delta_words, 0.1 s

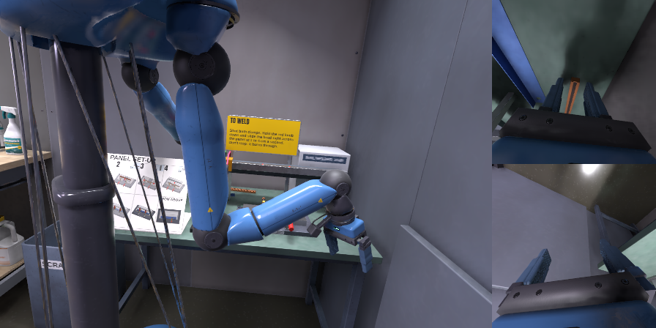R 314 394 606, 35 94 6, -50 14 85, 94. L -110 504 1426, 29 96 -4, 14 0 99, 40. Base. Camera 528, 2 25 97, 100 -8 0

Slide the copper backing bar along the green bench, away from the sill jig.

R right 0 L left 1 down 6 tipaway 0 B500500500
